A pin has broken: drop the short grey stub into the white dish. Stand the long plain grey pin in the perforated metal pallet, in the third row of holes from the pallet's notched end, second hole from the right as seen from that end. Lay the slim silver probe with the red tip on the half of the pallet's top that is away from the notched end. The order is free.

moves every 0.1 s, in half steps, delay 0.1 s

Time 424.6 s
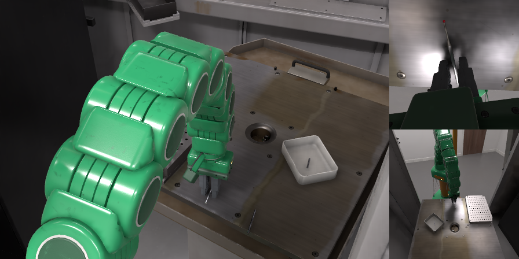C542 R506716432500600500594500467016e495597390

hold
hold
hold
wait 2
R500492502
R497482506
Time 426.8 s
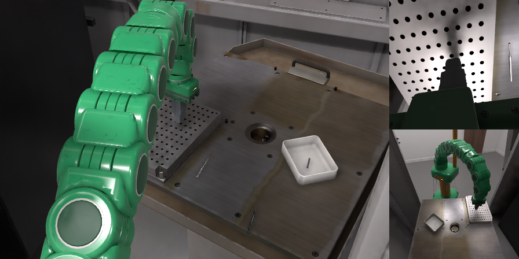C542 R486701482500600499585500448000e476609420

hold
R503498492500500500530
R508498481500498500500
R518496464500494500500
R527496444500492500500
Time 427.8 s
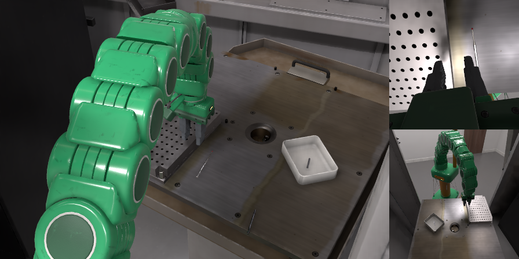C542 R496701461500600501590500456030e484597406

R517536462498494500500
R509534479
R505524491
R502514498
hold
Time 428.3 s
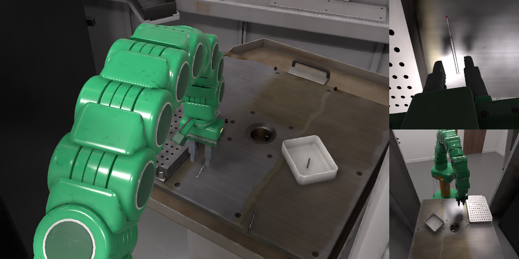C542 R501710452500600500592500460030e488599402

hold
hold
R500506500500500500485
R500512500
R500518500
R500520502
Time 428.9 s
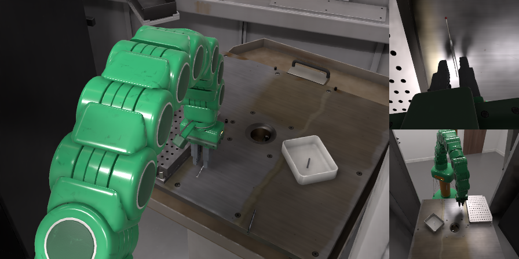C542 R501712452500600500592500460015e488600403

R500518502
R502514502500502500500
R502508500
R500504500
R500502500500500500485
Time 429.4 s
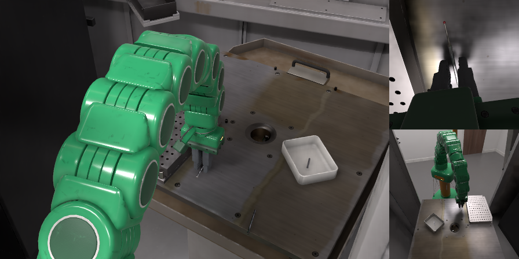C542 R501716452500600500591500459015e489603404

hold
hold
hold
hold
hold
R498490502
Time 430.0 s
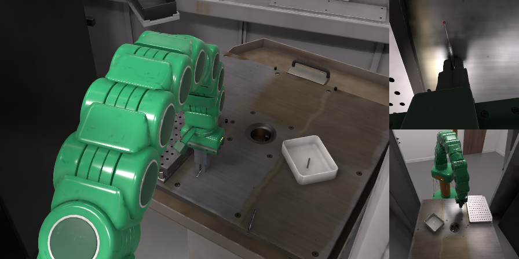C542 R501716452500600500591500459004e489603404

R498474502
R497454508
R492442519500502500500
R482444536500504500500
R473454556500506500500
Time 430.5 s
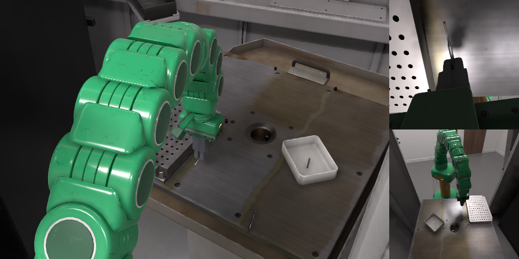C542 R500705455500600500591500458004e487598403

R463474575500510500500
R459492590500512500500
R455500594502512500500
R455506594502512500500
R462512579502510500500
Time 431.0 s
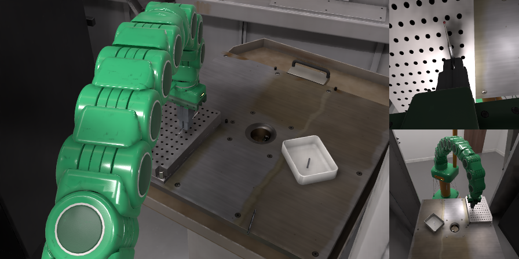C542 R489700477500600499587500450004e479604415

R471522558502508500500
R482522536
R492522519502502500500
R499516506
R500508500
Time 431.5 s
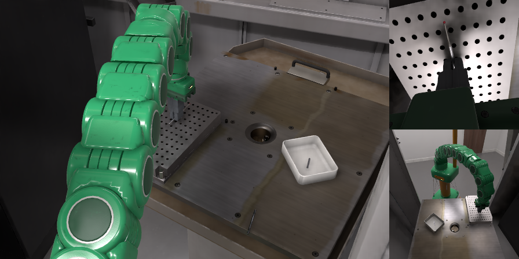C542 R483705489500600500584500446004e475617425

hold
hold
R500500500
hold
R500500500500500500527
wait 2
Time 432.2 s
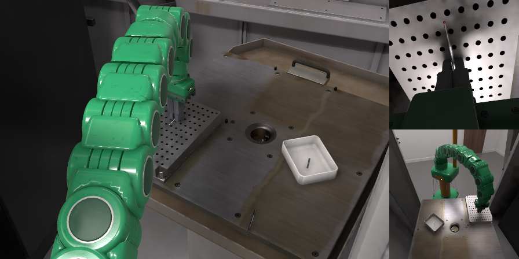C542 R483706489500600500584500446013e475617426

hold
hold
hold
R501492496
R505482491498500500500
R515476476492498503500
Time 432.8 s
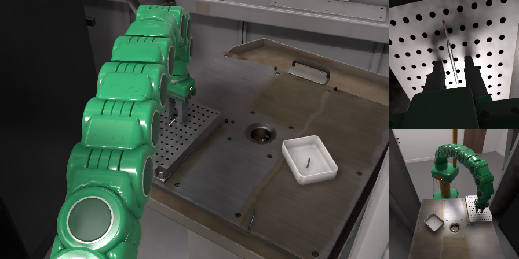C542 R484705489500600500584500446031e475617425

R527476456489496505500
R540480435483494508500
R548486419479494511500
R555494410475494513500
R559496406475492513500
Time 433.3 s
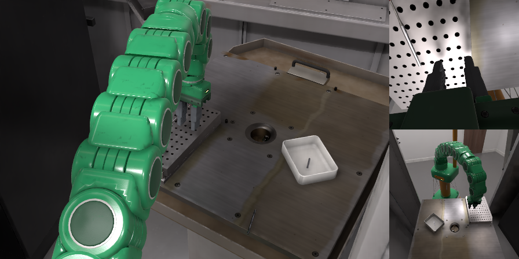C542 R493700473494599486586499450031e483611421

R559500406475490511500
R557504404473492511500
R557508406473492513500
R559510406473492513500
R559510406473492511500
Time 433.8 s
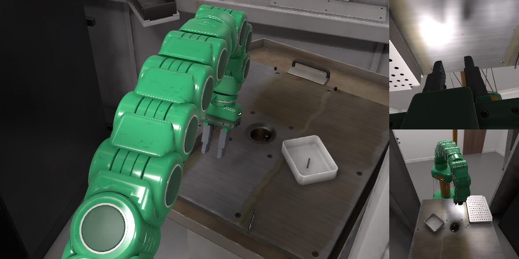C542 R509701447484592464590499457031e498609415

R559510410475492511500
R559512408475492511500
R559512408475492511500
R553512421477492511500
R542512434481494508500
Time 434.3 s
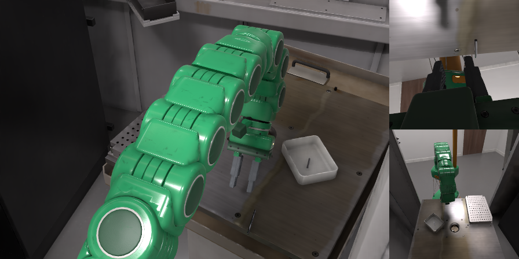C542 R524705423479580444593500464031e512614410

R529512454487496506500
R517512474492496503500
R509510489496498500500
R501506496
hold
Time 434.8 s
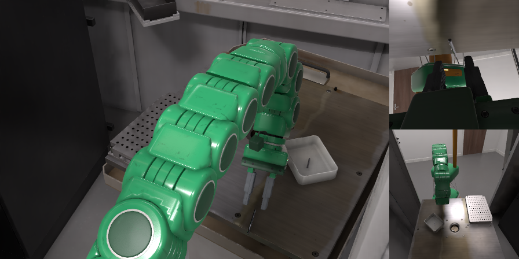C542 R530707414478574437594500467031e518618409

hold
hold
R500506500500500500485
R500512500
R500518498500498500500
R500522498
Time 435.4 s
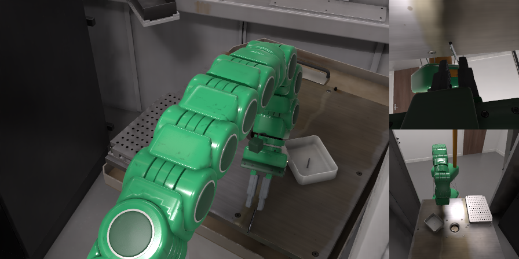C542 R530709414478574437594500467016e518619410

R498520498500498500500
R498514500
R500508500
R500504500500500500485
hold
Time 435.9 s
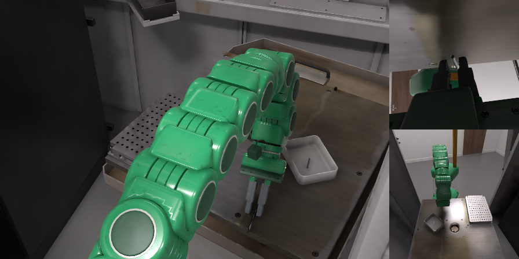C542 R529714414479574437595500468016e518623411

hold
hold
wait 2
R498490500
R497482504504500500500
R487474512510498497500
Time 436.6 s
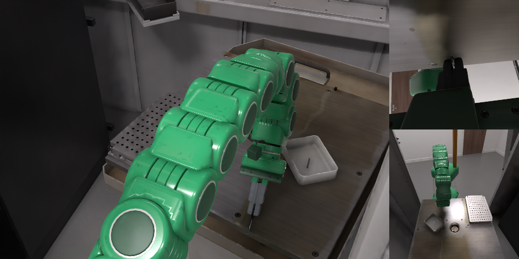C542 R529713414479574437595500468004e518622411

R476470521516498496500
R464470533524496495500
R455472542530496494500
R449474545533496492500
R449476547535496492500e453436464
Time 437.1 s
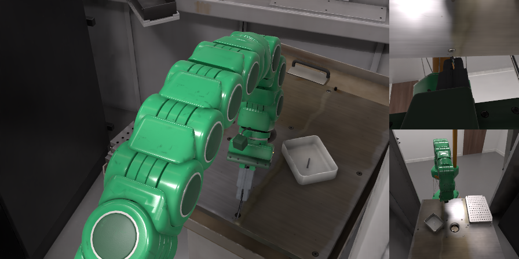C542 R522706420484585450596501471004e509608406

R449476547535496494500e457440461
R442480552539496491500e458440455
R444476551537496489500
R428480555541494491500
R419476564547492488500
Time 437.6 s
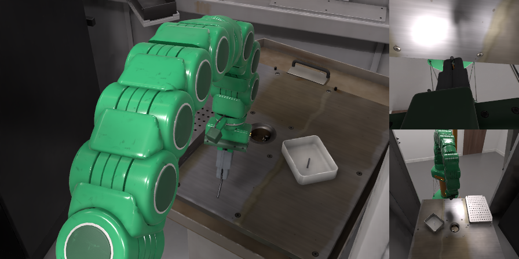C542 R511700431490596475596503474004e497595398

R427472559543492491500
R444472549537494491500
R449472547535496492500
R450472549535496494500
R449476547535494494500
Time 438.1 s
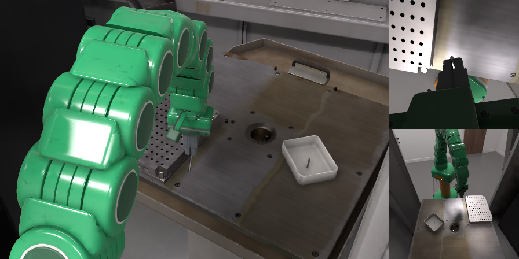C542 R493693447500599512598502480004e482584388

R451480546535494492500
R453490542531496492500
R464498533526498495500
R475504523520498496500
R488508514512498497500
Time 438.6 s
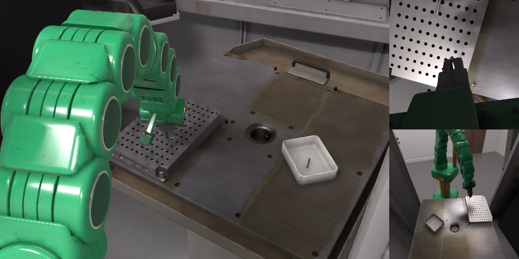C542 R480689458505592540599501485004e470582383

R497508506
R500504502502500500500
hold
hold
hold
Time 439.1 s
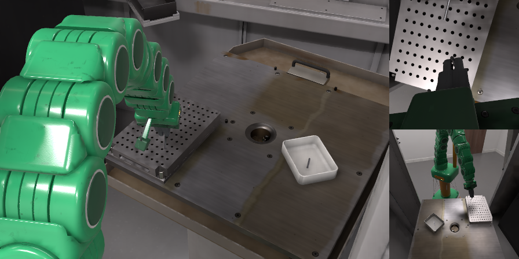C542 R479691460506589545599500486004e468583383

hold
R504502500
R508506499
R506508499
R502506500
R500506500
R500506500
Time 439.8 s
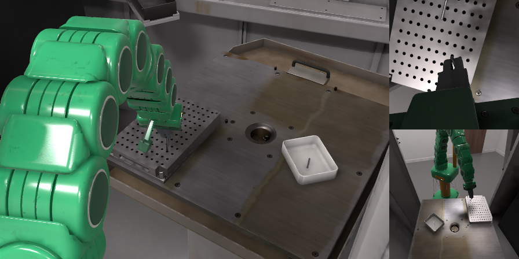C542 R480693460506589545599500486004e469584384

R500504502
R500502504
R500502502
R500502502502500500500
R500502500504500500500
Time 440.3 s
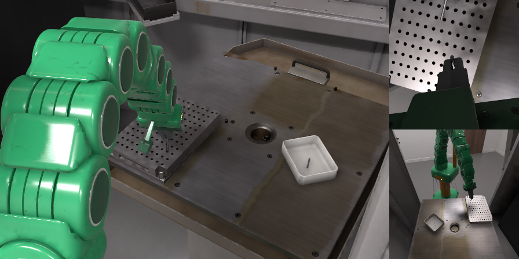C542 R480694461506589544599500486004e469585385

R500502498506500499500
R499502494512500499500
R499502492518500498500
R499502488524500497500
R496502486526500497500
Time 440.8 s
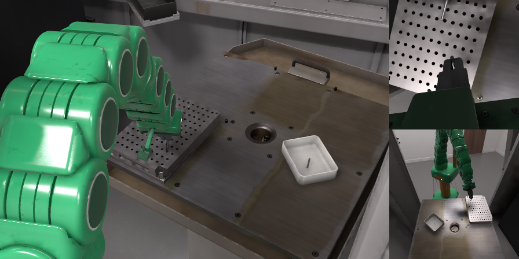C542 R480694460507585553599500486004e469586382

R496506484526500497500
R497504488526500497500
R497506488522500497500
R499506492516500498500
R500506496508500499500
